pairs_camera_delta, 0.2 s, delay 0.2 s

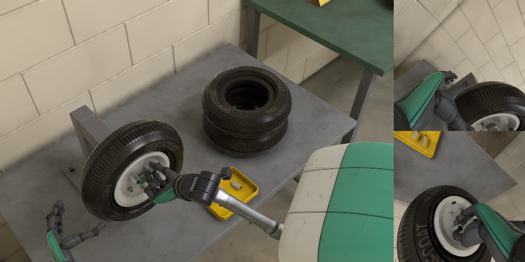R -117 104 1135, -65 -54 54, -20 80 56, 12, tips 15 32 125, 24 58 126, 6 60 126, -10 40 66, -21 39 59. L -294 211 1086, 48 -65 58, 87 33 -36, 96, tips 15 21 118, 21 -115 119, 4 -115 120, -13 -116 117, -28 -113 96. Base. Camera 1208, -4 -67 -74

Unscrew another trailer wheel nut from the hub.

R: position x=+0 y=+1 z=+0 rotation rx=+16.4 ry=+12.8 rz=-13.2 grip=-12 thumb thumb_x=+1 thumb_y=+10 thumb_z=-3 index index_x=-1 index_y=-4 index_z=-2 middle middle_x=+0 middle_y=-4 middle_z=-2 ring ring_x=+0 ring_y=+0 ring_z=-3 little little_x=+1 little_y=+0 little_z=-3 | L: position x=+0 y=+0 z=+0 thumb thumb_x=+0 thumb_y=-1 thumb_z=+0 index index_x=+0 index_y=+0 index_z=+0 middle middle_x=+0 middle_y=+1 middle_z=+0 ring ring_x=+0 ring_y=+0 ring_z=+0 little little_x=+0 little_y=+1 little_z=+0 | base forward=+0 left=+0 turn_left=+0.0
